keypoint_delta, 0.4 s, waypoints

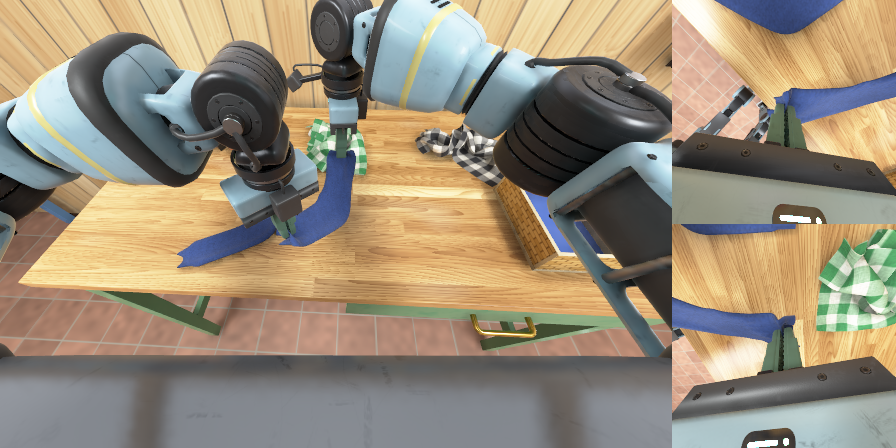R 11 308 411, 1 100 -1, -5 1 100, 3. L -82 309 208, 0 100 0, 80 1 60, 3. Base. Head 0 55. Camera 1248, 0 82 57, 100 0 0

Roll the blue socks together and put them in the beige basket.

R500500499500500506500500497 L500500500497500498505500503 B500565501 E499500
